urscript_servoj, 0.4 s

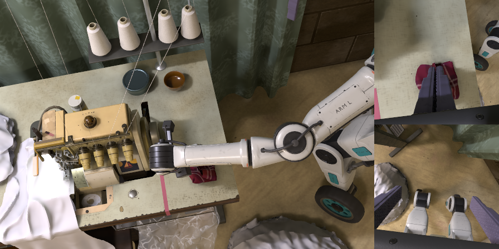R joints 99 3 -84 93 -81 96 -88, 367 63 239, 0 0 -100, 0 -100 0, 128. L joints 40 61 -23 38 -100 100 -76, 397 582 30, -2 -42 -91, -67 -67 32, 2. Torso joints 338. Camera 59 939 1174, 33 -34 -88, -81 -58 -8
servoj([1.7271, 0.0447, -1.4630, 1.6289, -1.4073, 1.6746, -1.5407]) # right
rq_move(0) # right
servoj([0.6931, 1.0565, -0.3952, 0.6686, -1.7433, 1.7406, -1.3345]) # left
rq_move(251) # left
set_torso([0.338])

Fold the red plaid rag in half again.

servoj([0.6831, 1.0600, -0.3910, 0.6790, -1.7394, 1.7317, -1.3316]) # left
rq_move(211) # left
